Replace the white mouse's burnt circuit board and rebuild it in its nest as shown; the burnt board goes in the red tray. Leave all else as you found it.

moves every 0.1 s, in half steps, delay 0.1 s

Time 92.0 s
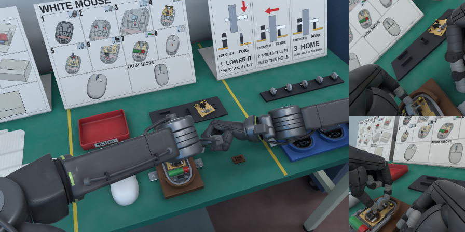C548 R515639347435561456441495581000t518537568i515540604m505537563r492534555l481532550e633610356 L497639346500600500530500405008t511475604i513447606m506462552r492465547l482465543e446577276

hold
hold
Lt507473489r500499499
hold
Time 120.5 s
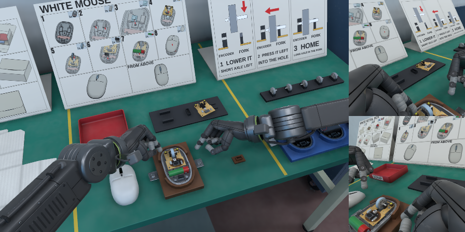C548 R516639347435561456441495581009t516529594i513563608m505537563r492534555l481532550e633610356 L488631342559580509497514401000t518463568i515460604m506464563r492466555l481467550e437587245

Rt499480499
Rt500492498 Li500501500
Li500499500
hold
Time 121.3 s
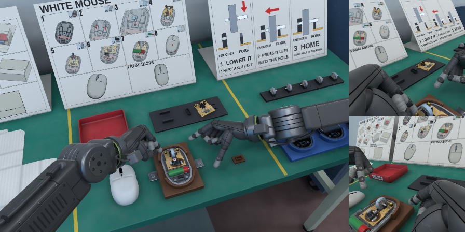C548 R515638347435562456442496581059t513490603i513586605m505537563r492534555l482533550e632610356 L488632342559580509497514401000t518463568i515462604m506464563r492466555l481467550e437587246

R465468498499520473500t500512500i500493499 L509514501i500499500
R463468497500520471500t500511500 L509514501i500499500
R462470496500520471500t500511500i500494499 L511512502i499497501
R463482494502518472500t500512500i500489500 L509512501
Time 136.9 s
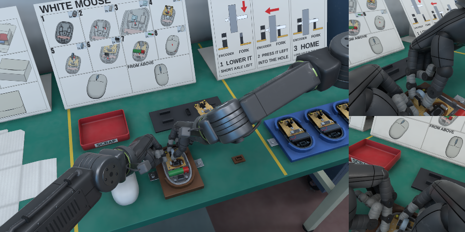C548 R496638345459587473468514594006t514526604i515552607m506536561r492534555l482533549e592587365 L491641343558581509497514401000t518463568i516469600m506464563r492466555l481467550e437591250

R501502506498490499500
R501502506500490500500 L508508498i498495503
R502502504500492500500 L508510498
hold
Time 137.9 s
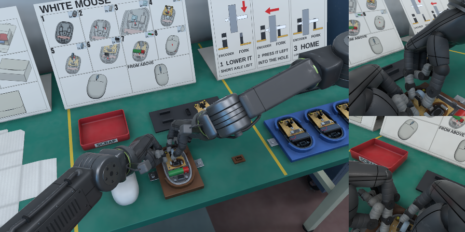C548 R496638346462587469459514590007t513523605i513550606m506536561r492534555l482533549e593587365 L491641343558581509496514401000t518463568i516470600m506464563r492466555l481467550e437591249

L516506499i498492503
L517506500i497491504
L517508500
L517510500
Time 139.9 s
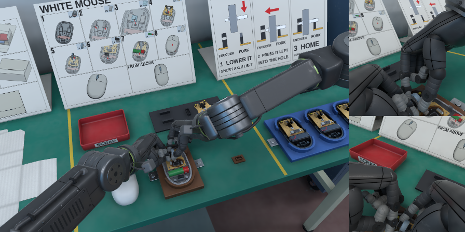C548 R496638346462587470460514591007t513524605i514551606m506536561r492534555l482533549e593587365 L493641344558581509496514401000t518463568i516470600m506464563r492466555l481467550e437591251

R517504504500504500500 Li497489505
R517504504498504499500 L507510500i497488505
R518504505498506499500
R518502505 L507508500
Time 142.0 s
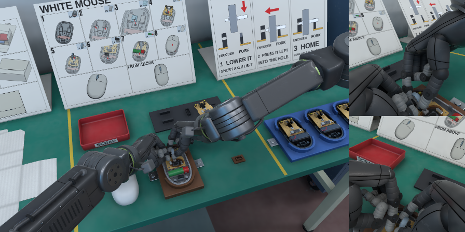C548 R497638345461587471462514591002t513530604i516552606m506536557r492533551l482533546e594587365 L493641343559581509496514401000t518463568i516468600m506464563r492466555l481467550e438591251

R522504510 Li497491504
Rm500501498r500501498l500501498
R524504511 Li498492504
hold
Li498493504
Rm500501499r499501499l500501499 Li498494504
Li498494503
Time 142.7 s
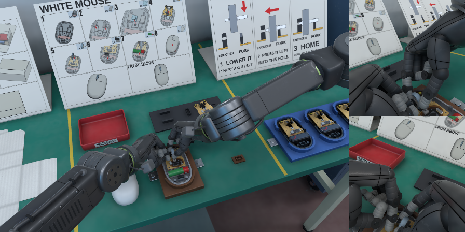C548 R497638345461587471462514591003t513530604i516553606m506537553r492534548l482534543e594587365 L493641343559581509496514401000t518463568i516468600m506464563r492466555l481467550e438591251

hold
Li498494502
Li498493503
hold
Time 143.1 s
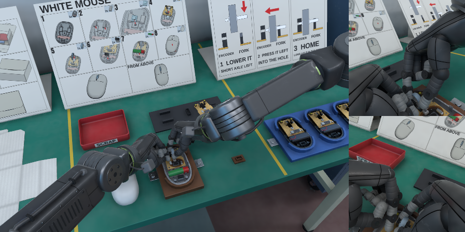C548 R497638345461587470462514591003t513530604i516552606m506538553r491535547l482535543e594587365 L493641344559581509496514401000t518463568i516468600m506464563r492466555l481467550e438591251

hold
R519504511499494497500
R516504511499482497500 Li498494503
R514504512498474499500
R512502511500472500500
R510502510500480500500
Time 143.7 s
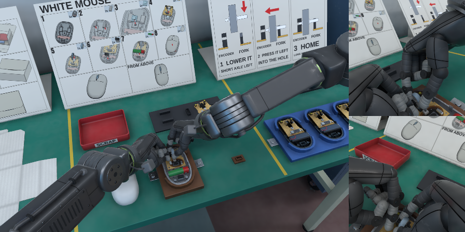C548 R497638345464587467453514587003t514529604i516552606m506538553r491535547l482535543e596587365 L493641344558581509496514401000t518463568i516469600m506464563r492466555l481467550e438591251

hold
L508508498i498494503
hold
L508510498i499495503
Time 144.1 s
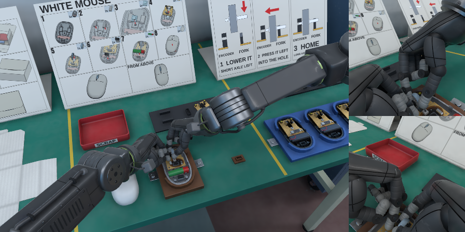C548 R497638345467587463445514582003t516529604i515551606m506538553r491535547l482535543e597586365 L493641344558581509496514401000t518463568i516469600m506464563r492466555l481467550e438591251

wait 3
L508514498
hold
Li498494503
hold
Li498493503
hold
Li498493504
L507514497i498493504
hold
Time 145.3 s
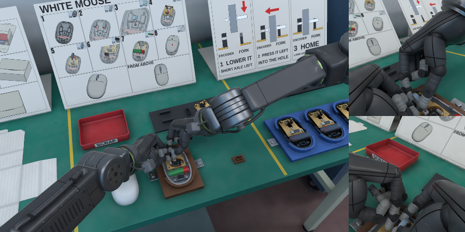C548 R497638345467587463445514582003t516529604i515550606m506538553r491535547l482535543e596586365 L493641344558581509496514401000t518463568i516469600m506464563r492466555l481467550e438591251

L508516498i498494503
R513502506 Li498493503
R513500506 Li498492503
R513498506
Li498490505
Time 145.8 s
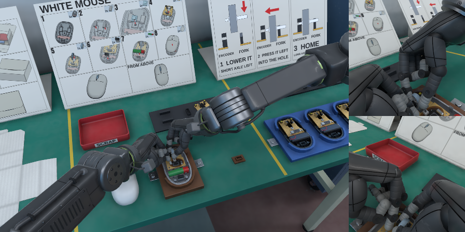C548 R497638345467587463445514582003t516529604i515551606m506538553r491535547l482535543e596586365 L493641344558581509496514401000t518463568i516470600m506464563r492466555l481467550e438591251

R511496505
R511494505
hold
R512494508 Li498490504
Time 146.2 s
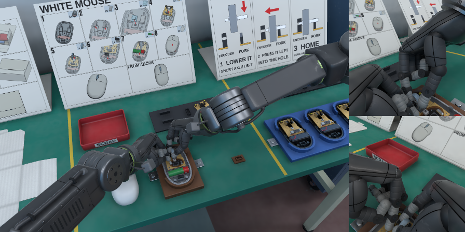C548 R497638345468587463445514582002t516530604i515551606m506538553r491535547l482535543e596586365 L493641344559581509496514401000t518463568i516470600m506464563r492466555l481467550e438591251

hold
Li497489505
Li497488505
hold
R510496507 Li497488505
R505498506
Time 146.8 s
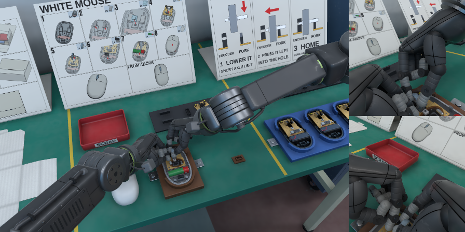C548 R497638345468587463445515582001t516531604i515551606m506538553r491535547l482535543e596586365 L493641344559581509496514401000t518463568i516469599m506464563r492466555l481467550e438591251

R502500504 Li497489505
R498500503 Li497490505
R496502502
Rt502529485i506470483r500501499 Li498490505
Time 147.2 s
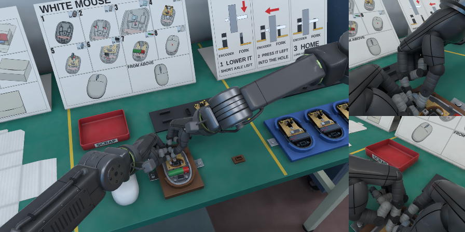C548 R496638345468587463446515583001t515530604i514549605m506538553r491535547l482535543e595586365 L493641344558581509496514401000t518463568i516469599m506464563r492466555l481467550e438591251

L507516497i498491505
hold
Rt500525486 L507518497
hold
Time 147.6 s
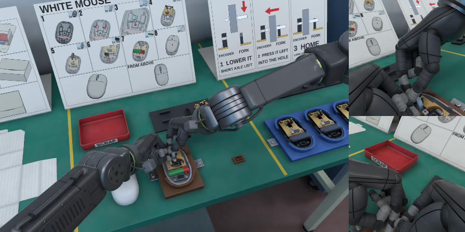C548 R496637346467587464446514583000t519538601i514545604m506538553r491536547l482535542e595586365 L493641344558581509496514401000t518463568i516470599m506464563r492466555l481467550e438591251

R502500501500500500500
Rt498518489
Rt498518490 Li497489505
hold
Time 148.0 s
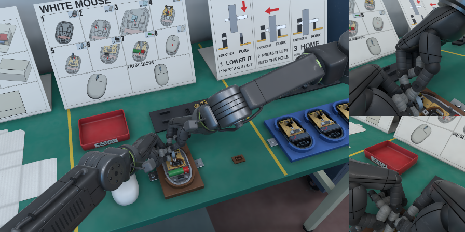C548 R496637346467587464446514583000t519539601i514544604m506538553r491536547l482535542e595586365 L493641344559580509497514401000t518463568i517470599m506464563r492466555l481467550e438592251

Li497488505
R501502498t497514493i504480488m500499501r500500501l500500501
R502506497t495501499i501494496m500497503r500498503l501499503
Rt494488503i499508501m500499507r500499505l501498506 L505516496
Rt494485504i499512502m500500508r500499507l500499504
R501506498499500497500t493483504 Li498490505
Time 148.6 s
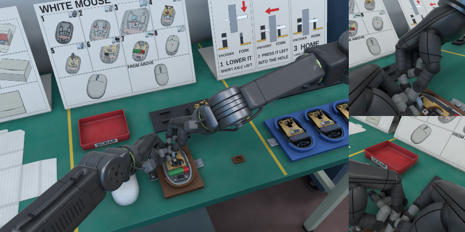C548 R496637346467587464446514583000t519537601i514546604m506536556r492534550l482534545e595586365 L493641344559580509497514401000t518463568i516469599m506464563r492466555l481467550e438591251

Rt492483504i499507501m500500503l500500501
Rt492487502i500502500l500500501 Li498491505
R502500501t498497500r500500501l500500501 Li498492505
Rt501503499l500500501
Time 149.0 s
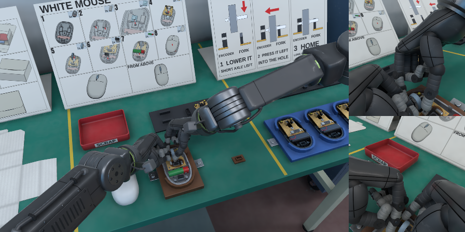C548 R496638346468587464446515583015t511519605i513556606m506536562r492534555l482534548e594586365 L493641344558581509496514401000t518463568i516469599m506464563r492466555l481467550e438591251

Rl500499502
R503500499502506501500t502503500 Li498491504
R503500499505516503500t501502500i499499500 L505516496
R502500497507526505500
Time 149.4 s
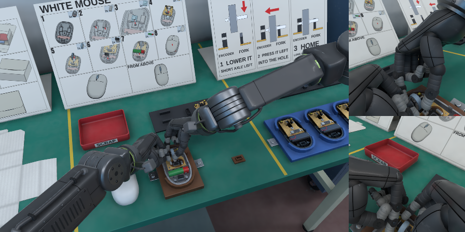C548 R496638346468588464447514583012t512522605i513556606m506536562r492534556l482533550e594586365 L493641344558581509496514401000t518463568i516470600m506464563r492466555l481467550e438591251

R502500497509530504500 Li498489505
R503500495509530504500
R503500495509530504500e476498496
R504500498508524503500
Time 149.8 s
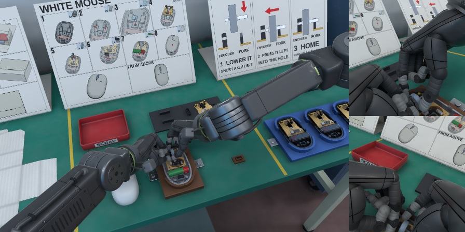C548 R496638346461588474460509591011t512523605i512556606m506536562r492534556l482533550e592587365 L493641344558581509496514401000t518463568i516469599m506464563r492466555l481467550e437591251

hold
hold
Ri501499499
hold
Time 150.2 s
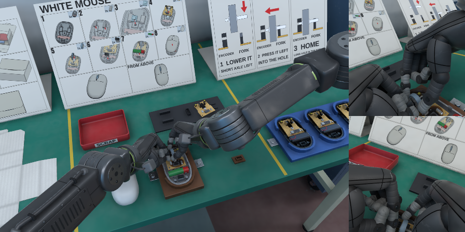C548 R496638346457588481470506595011t512523605i512556606m506536562r492534556l482533550e589587364 L493641344558581509496514401000t518463568i516469600m506464563r492466555l481467550e438591251

hold
Li497490505
Ri500499500
R503500499
Li497489505
hold
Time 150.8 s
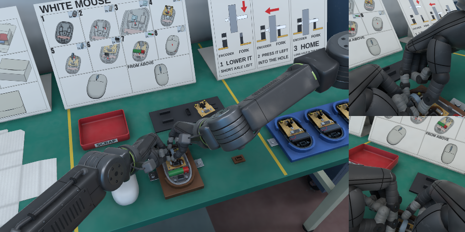C548 R496638346457588481470506595011t512523605i513556605m506536562r492534556l482533550e589587364 L493641344558581509496514401000t518463568i516470600m506464563r492466555l481467550e438591251

Ri499498500 Li497488505
R502500501
Li497487505
hold
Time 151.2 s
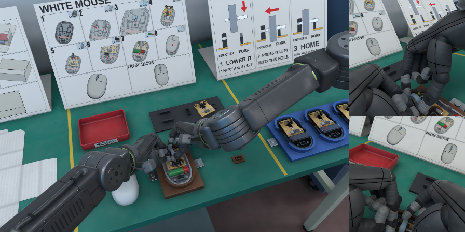C548 R496638346457588481470506595011t512523605i512556605m506536562r492534556l482533550e589587364 L493641344558581509496514401000t518463568i516469600m506464563r492466555l481467550e438591251

L504514498
L502512497
L502508494
L500508493i497489505
L498508492
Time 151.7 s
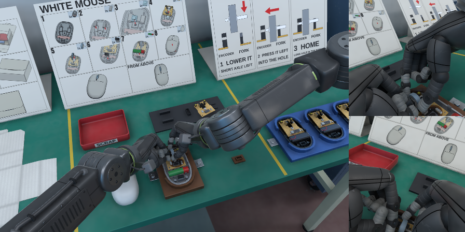C548 R496638346457588481470506595011t512523605i512556605m506536562r492534556l482533550e589587364 L493641343558581509496514401000t518463568i516467600m506464563r492466555l481467550e437591250

Ri500498499 L500508490
L502508489
L504510488
L505510486i499496502
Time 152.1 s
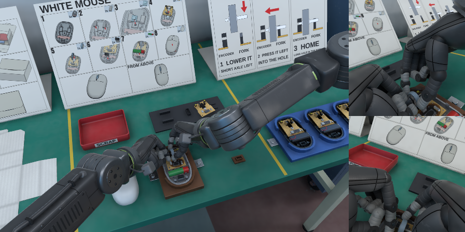C548 R496638346457588481470506595011t512523605i512555605m506536562r492534556l482533550e589587364 L493641342558581509496514401000t518463568i515463602m506464563r492466555l481467550e437591249

Ri500499500 L505510486i498495502
L506510487i499500501
L507510490i500502500
Li500504499
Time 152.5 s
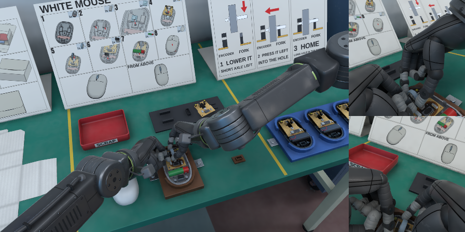C548 R496638346457588481470506595011t512523605i512556605m506536562r492534556l482533550e589587364 L493640341558581510497515401000t518463568i514459605m506464563r492466555l481467550e437591247

Li501505498
R503500499
hold
Li501506497
hold
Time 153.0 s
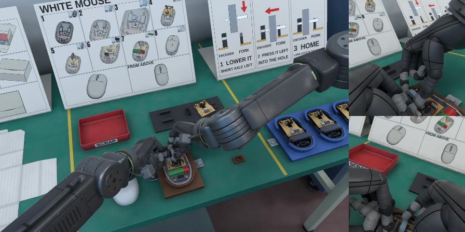C548 R496638346457588481470506595011t512522605i512555605m506536562r492534556l482533550e589587364 L493640340558581510497515401000t518463568i515459605m506464563r492466555l481467550e437590247

L503500499500500500500
Ri501500500 L504500498
Rt501501499 L505500496497502501500i501508497
L505496496
L503494495i501507497
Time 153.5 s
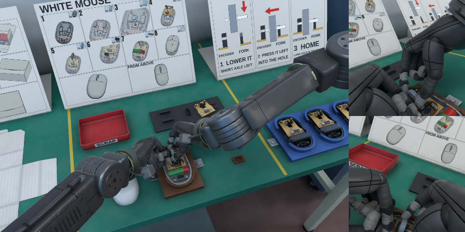C548 R496638346457588481470506595011t513522604i513556605m506536562r492534556l482533550e589587364 L493640340558581510497515401000t518463568i515462603m506464563r492466555l481467550e437591247

Rt500502500i500499500 L505496493500500500500i502508496
Rt500506499i500494499m499500499r500500499l501500499 L504498491i502509496
Rt500509498i500492498m500500497r500500497l501500498 L505500486i501507497
Rt500505499i500495499 L502500489i499496502
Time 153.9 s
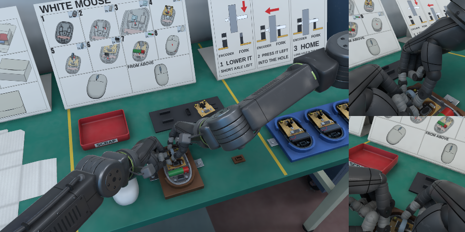C548 R496638346457588481470506595010t513523604i513555605m505536562r492534555l482533550e589587364 L493640340558581509496514401000t518463568i516469601m506464563r492466555l481467550e437590246

Rt500503500i500497499m500500497l500500498 L503500492
Rt500502500m500500497r500500498l500500498 Li499494503
Li499494502
Ri500498499r500501498l500501499
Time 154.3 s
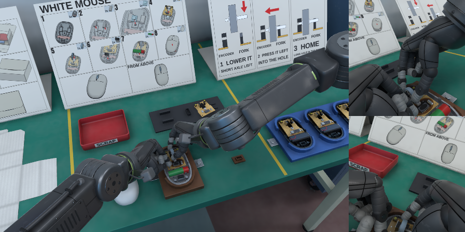C548 R496638346457588481470506595010t513523604i513555605m506537558r492534552l482533547e589587364 L493640338558581509496514401000t518463568i515464603m506464563r492466555l481467550e437590245

Rt500502500i500499500m500500501r500501499 Li499498501
Rt500501500r500500501 L503502499i499498501
Rt500502500 L504506501
Rt500501500m500500501 L504508501i499496501
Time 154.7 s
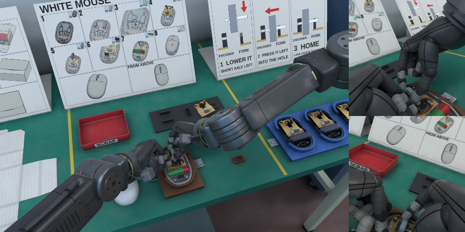C548 R496638346457588481470506595010t513523605i513556605m506536558r492535551l482534546e589587364 L493640338558581509496514401000t518463568i515462604m506464563r492466555l481467550e437590245

Rt500502500l500499501 L504510501i499497501
Rm500500501r500500501 Li499494502
Rm500500502
Rt499501500r500500501l500500501 Li499495502
Ri500499500r500500501 Li499494502
Rt500501499 Li499493502
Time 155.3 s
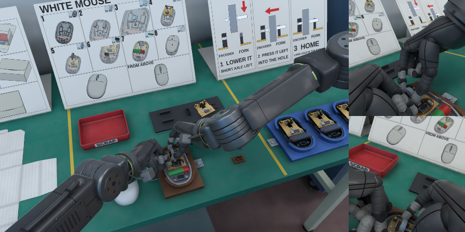C548 R496638346457588481470506595010t513523605i513556605m506536560r492534553l482533548e589587364 L493640338559580509496514401000t518463568i515463603m506464563r492466555l481467550e437590245

Rm500500501r500500501l501500501 Li498492502
Li498493502
hold
Li498492503
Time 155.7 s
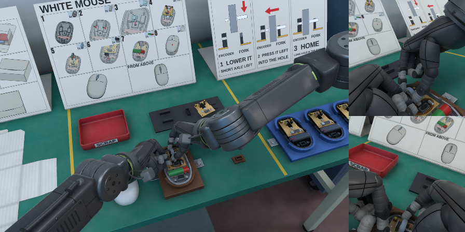C548 R496638346457588481470506595010t513523604i512556605m506536561r492534554l482533549e589587364 L493640339559580509496514401000t518463568i515462603m506464563r492466555l481467550e437591245

R498500499t500501500e496492499
R497500498
R494498498e485480497 Li498493502
R494500498
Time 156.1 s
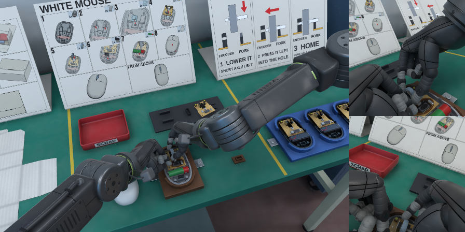C548 R496638345457588481470506595010t512523604i512556605m506536561r492534554l483533549e589586364 L493640338559580509496514401000t518463568i515463603m506464563r492466555l481467550e437590245

Li498492503
R500502500 Li498491503
R503502499t500499500i500501500m499500502r500500501l500500501 Li498490503
L506508499i498491503
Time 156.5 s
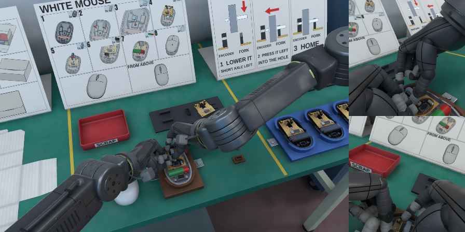C548 R495638345457588481470506595009t512524604i513555605m506536561r492534554l483533549e587584364 L493640338559580509496514401000t518463568i515462603m506464563r492466555l481467550e437590245

hold
hold
Rt500503500i500496500 Li498493502
Rt501505499i501494499m500501499
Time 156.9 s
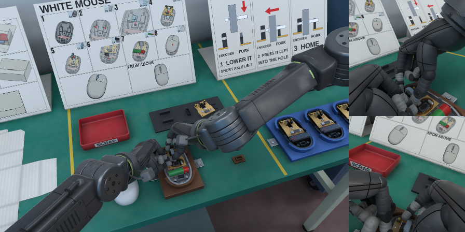C548 R495639345457588481470506595011t512523604i513556605m505536563r492534555l482533550e587584364 L493640338559580509496514401000t518463568i515463604m506464563r492466555l481467550e437590245

R502500501t501515496i502484495m500500498r500500498l500500498
Rt502520493i503481492m500500497
Rt501511497i502489496r500500498
Rt500510497i502488496m500500497r500500498l501500498
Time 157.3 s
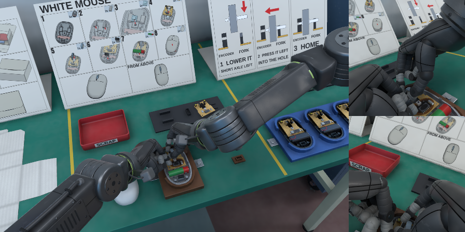C548 R495639345457588481470506595001t514530603i513551605m505536560r492534554l482533548e587584364 L493640339559580509496514401000t518463568i515463603m506464563r492466555l481467550e437590245

Rt499506498i501492497r500500498 Li499494502
R504502501t499504499i501494498m500500497r500500498l500500498
Rt499503499r500500498l500500498
R507504500i501495499m500500497r500500498 Li499495502
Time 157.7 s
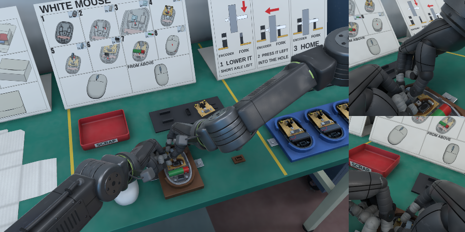C548 R495639345457588481470506595002t515529603i513551605m505536557r492534551l483533546e587584364 L493640338559580509496514401000t518463568i515462603m506464563r492466555l481467550e437590245

R509502501t499504498i501494498r500500498l500501498
R509502501t499506498i501492498m500500498r500500498 Li499496501
R509502504t498507498i501491497m500501498r500501498 Li499497501
R511502502t498509497i501489496l500501499e506494502
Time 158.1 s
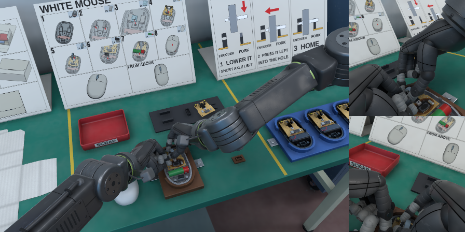C548 R495639345457588481470506595002t516529603i514551605m505537554r492534549l482534544e588585364 L493640338559580509496514401000t518463568i515462603m506464563r492466555l481467550e437590245

R511502502t498510496i502488495 Li499499501
Rt497510497r499501499 L507508497i499498501
Li500499501
Rt497512496i501486495 Li500501500
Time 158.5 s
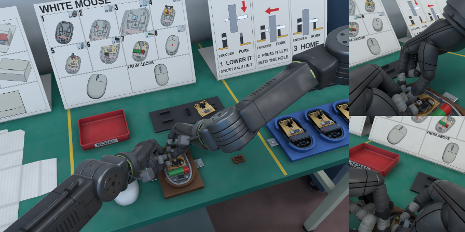C548 R495639346457588481470506595002t518530603i515552605m505537553r492535547l482535543e588584364 L493640339559580509496514401000t518463568i515463603m506464563r492466555l481467550e437590246

Rr500501499
Rt497511496
Rt497510496i501487495 Li500499500
Rt497509497i501489496 L506506499
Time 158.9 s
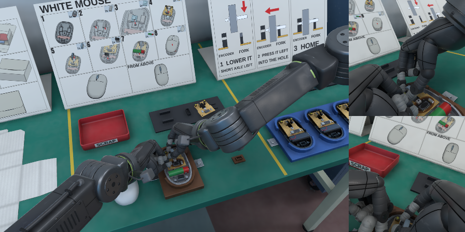C548 R495639346457588481470505595002t518530603i514551605m505537553r491536547l482535543e588584364 L493640338559580509496514401000t518463568i515465603m506464563r492466555l481467550e437590246

Rt496508497 L507508497
Rt496507497
Ri500490496
hold
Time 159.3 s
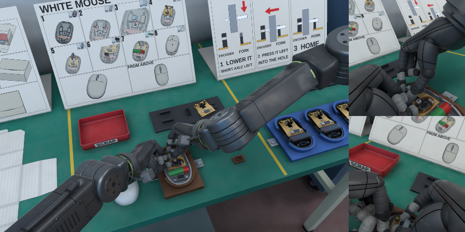C548 R495639346457588481470505595002t518530603i514551605m505537553r491536547l482535543e588584364 L493641338559580509496514401000t518463568i516465602m506464563r492466555l481467550e437590246

R511500502498494499500t497510497i501488496
R511500505498486499500t497511496i502487495 Li499499500
R514500505500482500500t497512496i502486495 Li499500500
R513500506500482500500
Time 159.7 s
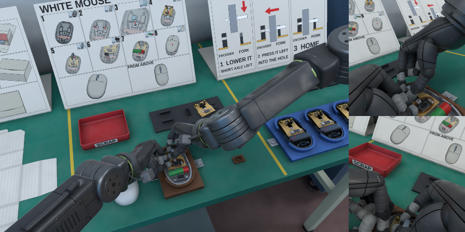C548 R496639346458588479465506593001t519530603i514551605m505537553r491536547l482535543e589583364 L493641338559580509496514401000t518463568i515465602m506464563r492466555l481467550e437590246

R514500505500482500500
R515500506500486500500 Li500501500
R515500506500500500500t494509497i501488496
R515500503500516500500t494507498i501489497
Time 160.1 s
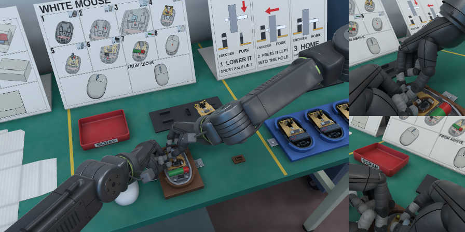C548 R496639346460588475456506590000t521532603i514551605m505537553r491536547l482535543e592583365 L493641338559580509496514401000t518463568i515465602m506464563r492466555l481467550e437590246

R515500503500528500500t493506498i500490497
R515500503500532500500t493505499i500491497
R515500503500534500500t493503500i500492498e473488496
R515500503498528499500t493502500i499494499m500500501r500500501e475474495 Li500499500e500508500
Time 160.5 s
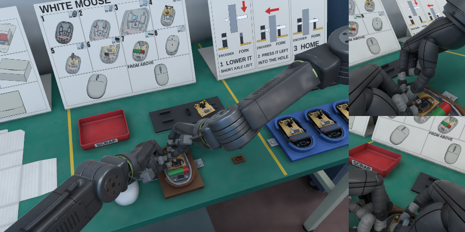C548 R496639346457588481469506595002t519530604i514552605m505537553r491536547l482535543e590584364 L493640338559580509496514401000t518463568i515465602m506464563r492466555l481467550e437590246

R515500503499508497500t494501500i499495499m500500502r500499502l500499501
R514500505499488497500m500500503r500499503l500499502
R514500505501474498500i499495498m500499504r500499503l500499503
R514502505500474500500t494501500r500499503l501499503
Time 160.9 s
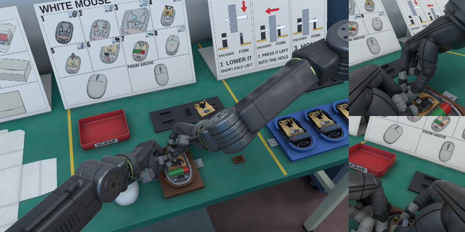C548 R496639346457588481471506596004t519529604i514553606m505537555r492535549l482534544e587580364 L493641338559580509496514401000t518463568i516465602m506464563r492466555l481467550e437591246

R514502505500482500500i499496499m500500503r500499503
Rl500500502 Li499500500
Rt493499499i499498499m500500502r500500502
Rt493500500i499496499m500500502l500500502 Li500501500
